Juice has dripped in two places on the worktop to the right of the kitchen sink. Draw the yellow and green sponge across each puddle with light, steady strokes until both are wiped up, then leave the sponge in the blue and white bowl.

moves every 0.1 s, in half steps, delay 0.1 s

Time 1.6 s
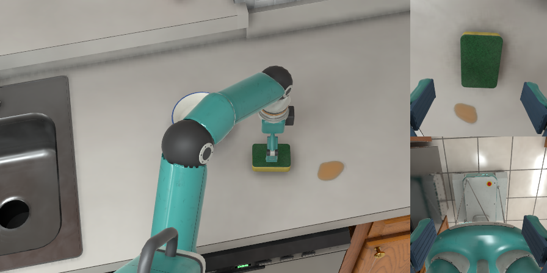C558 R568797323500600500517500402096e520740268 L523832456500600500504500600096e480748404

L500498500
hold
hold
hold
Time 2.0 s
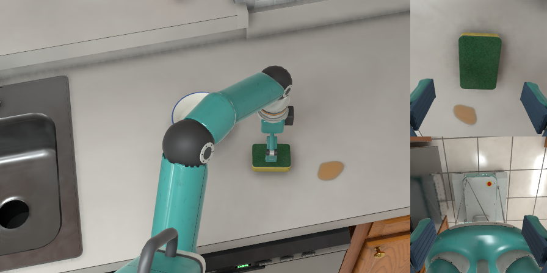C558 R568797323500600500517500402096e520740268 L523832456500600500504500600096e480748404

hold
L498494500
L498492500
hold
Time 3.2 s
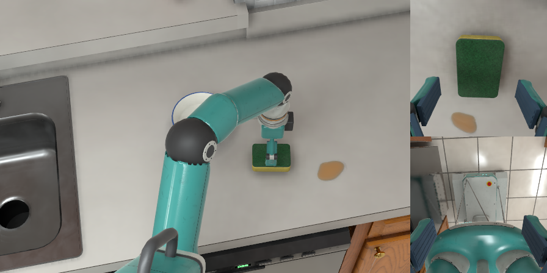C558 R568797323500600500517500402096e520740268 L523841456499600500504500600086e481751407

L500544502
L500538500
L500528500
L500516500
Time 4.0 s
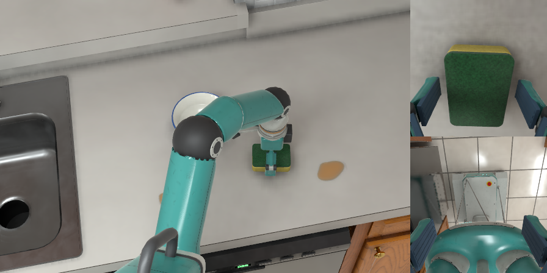C558 R568797323500600500517500402096e520740268 L523851456499600500504500600086e484754410

hold
hold
hold
hold
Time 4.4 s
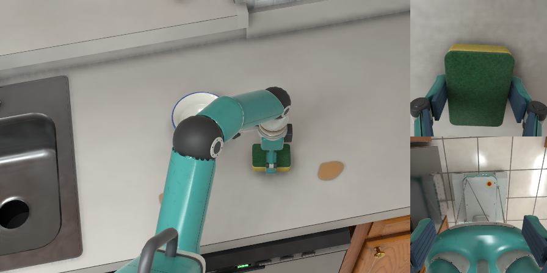C558 R568797323500600500517500402096e520740268 L523851456499600500503500600057e484754410

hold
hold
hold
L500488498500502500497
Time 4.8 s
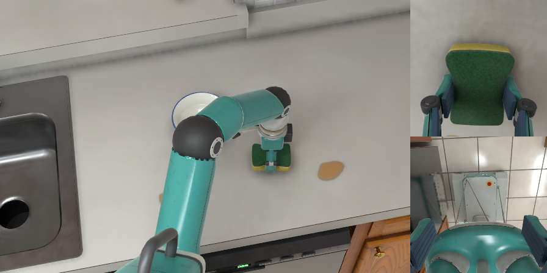C558 R568797323500600500517500402096e520740268 L523851456499600500503500600052e484754410

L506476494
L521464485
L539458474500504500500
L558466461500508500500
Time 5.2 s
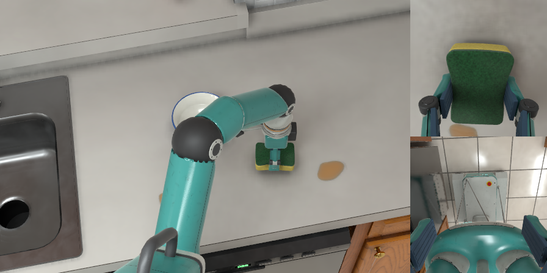C558 R568797323500600500517500402096e520740268 L528845453499600500505500600058e484752407

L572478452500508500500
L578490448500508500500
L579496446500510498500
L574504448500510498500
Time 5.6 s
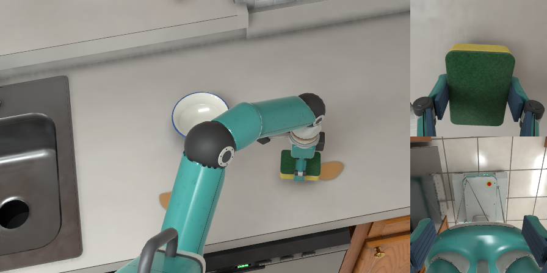C558 R568797323500600500517500402096e520740268 L542842444499600500511500599063e489752405

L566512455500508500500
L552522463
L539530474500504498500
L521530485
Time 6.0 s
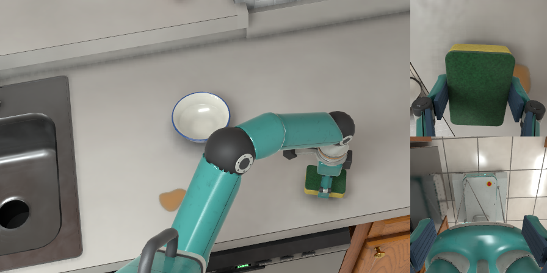C558 R568797323500600500517500402096e520740268 L556846435499600500516500599062e498755404

L508522494
L502510498
hold
hold
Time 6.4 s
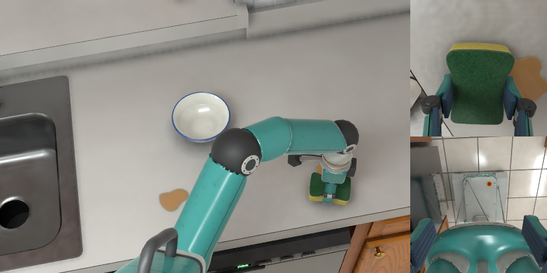C558 R568797323500600500517500402096e520740268 L558850433500600500517500599052e501757404

L500500508
L501498522
L504498536
L506500550
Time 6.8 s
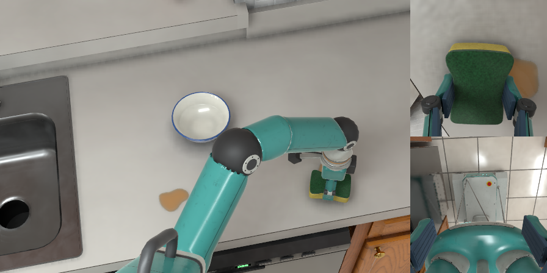C558 R568797323500600500517500402096e520740268 L558851437500600500517500599052e502759406

L509500556
L509500556
L509500558
L509500558
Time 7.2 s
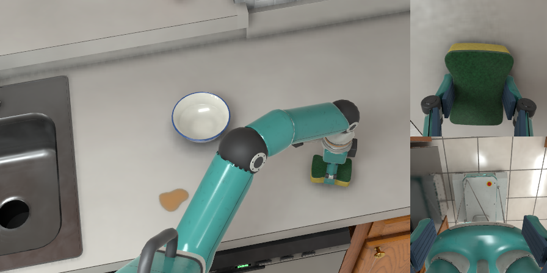C558 R568797323500600500517500402096e520740268 L560851449500600500517500599052e505766410

L509500558
L509500558
L506500546
L503500524
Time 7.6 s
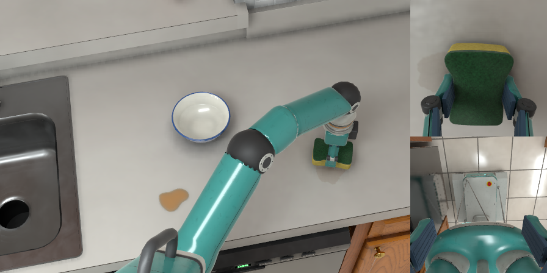C558 R568797323500600500517500402096e520740268 L562851460500600500517500599052e509775414

L500500494
L494500466
L489500448
L489498440
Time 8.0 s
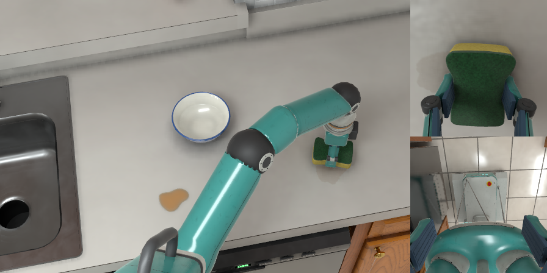C558 R568797323500600500517500402096e520740268 L562851457500600501517499599052e508773414

L489498440
L489500442
L489500442
L489498442
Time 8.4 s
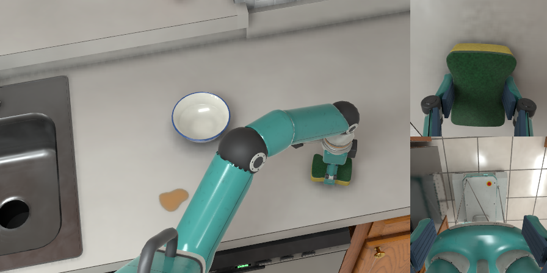C558 R568797323500600500517500402096e520740268 L559851445500600501517499599052e504764409

L491498446
L492500456
L495500470
hold
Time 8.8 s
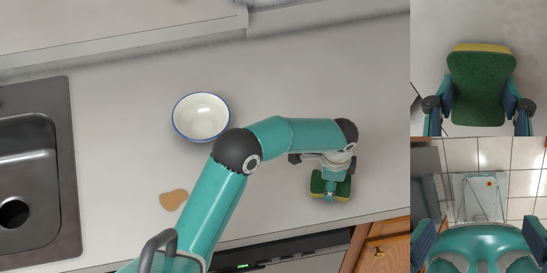C558 R568797323500600500517500402096e520740268 L558851434500600501517499599052e501758405

hold
hold
L496486500
L488472501498502500500
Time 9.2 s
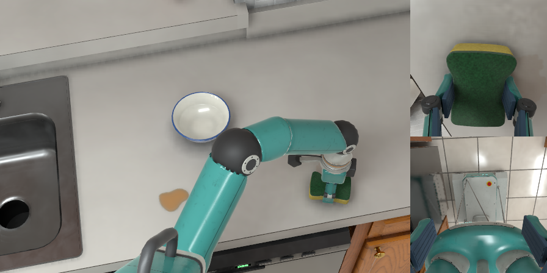C558 R568797323500600500517500402096e520740268 L558851434500600501517499599052e501757405

L464460506500508500500
L434456509500512500500
L409466513500514500500
L395480513500516500500
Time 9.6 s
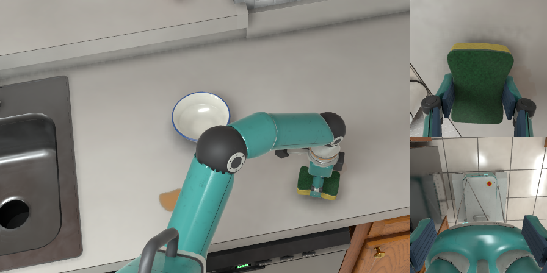C558 R568797323500600500518500402096e520740268 L545843435500600500525499597052e490750402

L391490513500518502500
L389494514498520502500
L388496512498520502500
L389496514500520500500
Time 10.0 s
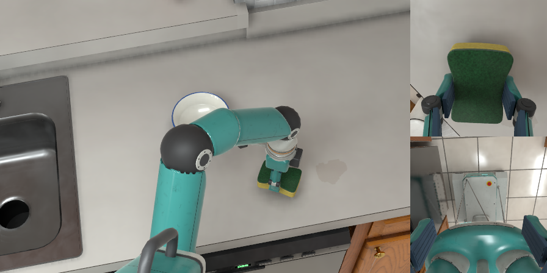C558 R568797323500600500517500402096e521740268 L521842438500600500538500592051e476744398

L389496514500520500500
L389496514500518502500
L389496514500518502500
L389496514500520502500
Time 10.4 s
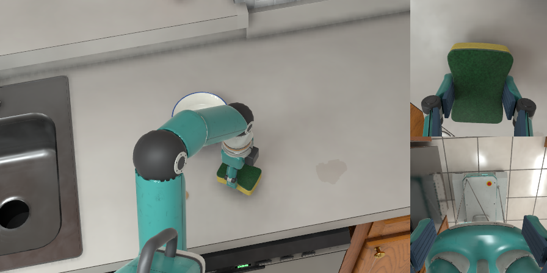C558 R568797323500600500517500402096e521740268 L497842441500600500551500586051e466740393

L395500513500520502500
L403506513500518502500
L420518510500514502500
L438530509502510502500
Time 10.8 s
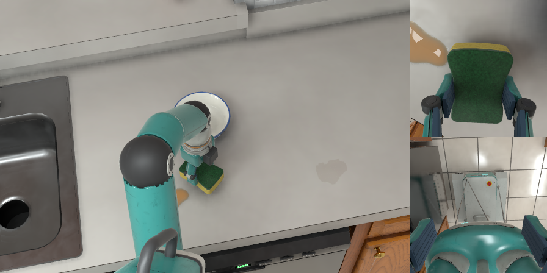C558 R568797323500600500517500402096e520740268 L476844444500600500562500579051e462739391

L462534506500506502500
L482528501
L494514500
hold
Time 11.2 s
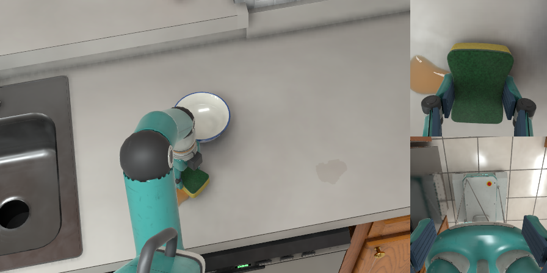C558 R568797323500600500517500402096e520740268 L471850444500600500564500577052e462741394

L500500500
hold
L498498498
L492498490
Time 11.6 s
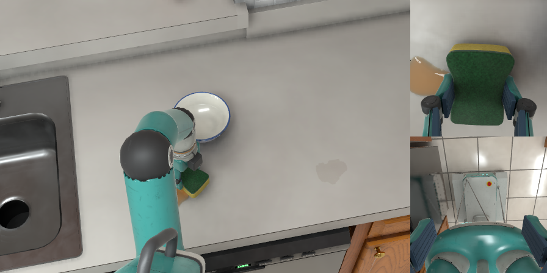C558 R568797323500600500517500402096e520740268 L471851444499600500564500577052e462741394

L483500479
L472500467
L466498460
L464498456
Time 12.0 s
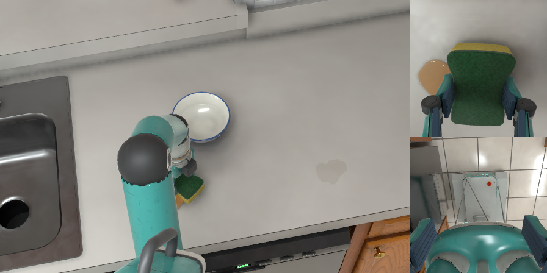C558 R568797323500600500517500402096e520740268 L467851439500600500564500577052e461740392

L464498456
L464500458
L466500458
L464498458500502500500
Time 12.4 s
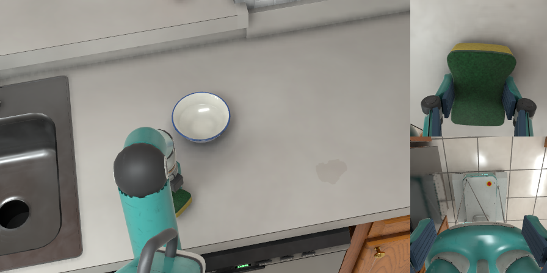C558 R568797323500600500517500402096e520740268 L458851429500600500564500577052e461736384

L464498458
L468500462
L476500469
L494498494
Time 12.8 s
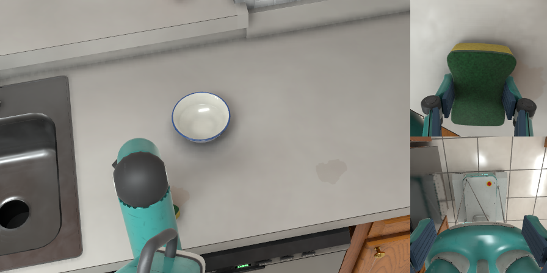C558 R568797323500600500517500402096e520740268 L452851421500600501564499577052e462734379

L515498519
L528500535
L534500542
L536500546
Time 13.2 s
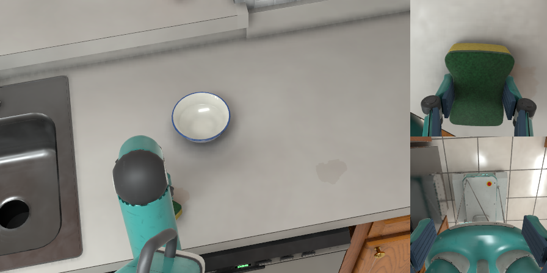C558 R568797323500600500517500402096e520740268 L456851426500600500564500577052e461736382

L538500546
L538498548
L538498548
L536500546
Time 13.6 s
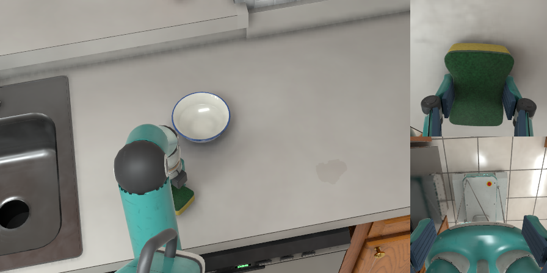C558 R568797323500600500517500402096e520740268 L464851436499600500564501577052e461738389

L536500544
L532500538
L526498531
L515498519
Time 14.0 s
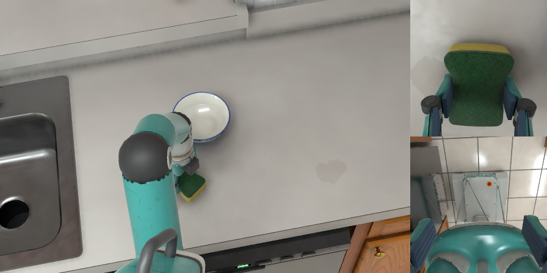C558 R568797323500600500517500402096e520740268 L470851443499600500564501577052e462741394

hold
hold
L502488504
L504472504
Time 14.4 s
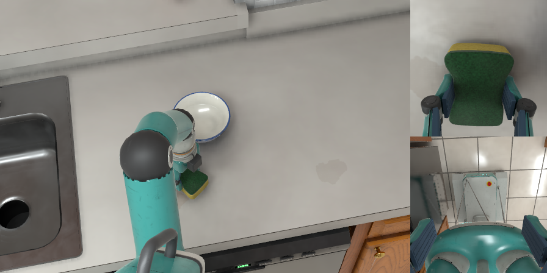C558 R568797323500600500517500402096e520740268 L471850444500600500564500577052e462741394

L504448506
L503426512
L505418526
L510422544
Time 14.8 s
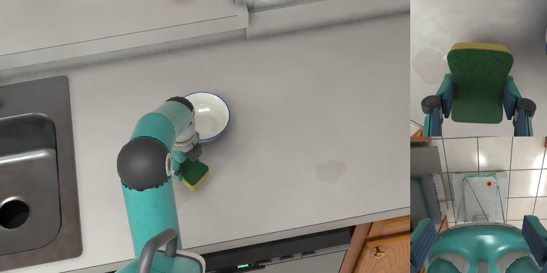C558 R568797322500600500517500402096e520740268 L472837447500600501564500577051e462738388

L515448567
L518476585
L519494597
L519502599
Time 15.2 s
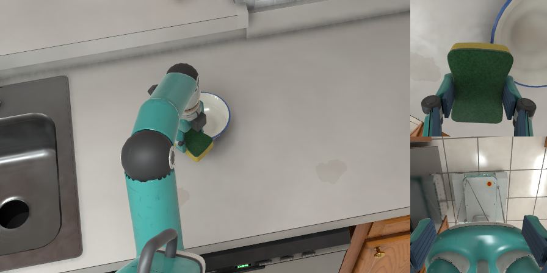C558 R568797323500600500517500402096e520740268 L475830461500600500564500577051e463741394

L519504593
L518502581
L513500557
L508498536
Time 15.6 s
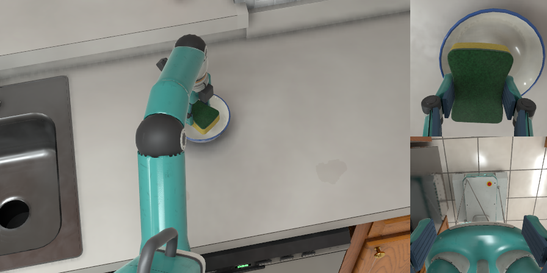C558 R568797323500600500518500402096e520740268 L479831481500600500564501577051e467754412

L503496516
hold
hold
hold
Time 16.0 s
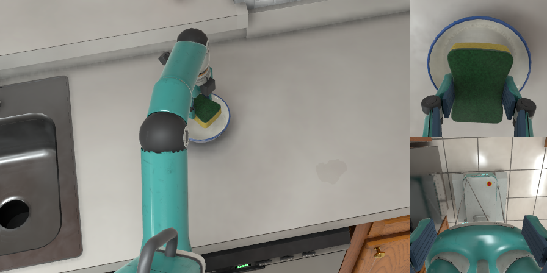C558 R568797323500600500517500402096e520740268 L480831483500600500564500577051e468756414

L498504500
L498512502
L500524500
L500532498
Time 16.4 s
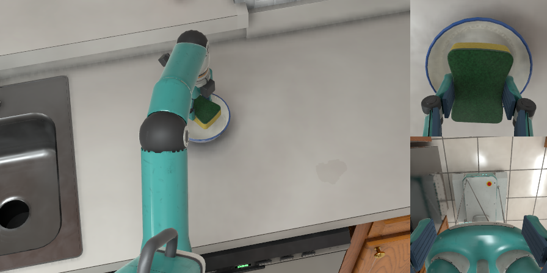C558 R568797323500600500517500402096e520740268 L480834483500600500564500577051e468756415

L500536498
L500534498
L500526500
L500514500500500500520
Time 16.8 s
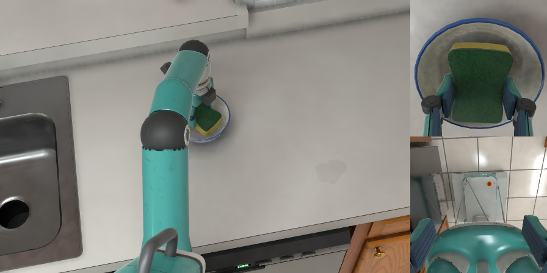C558 R568797323500600500517500402096e520740268 L480842483500600500564500577051e468758416

L500506498
hold
hold
hold
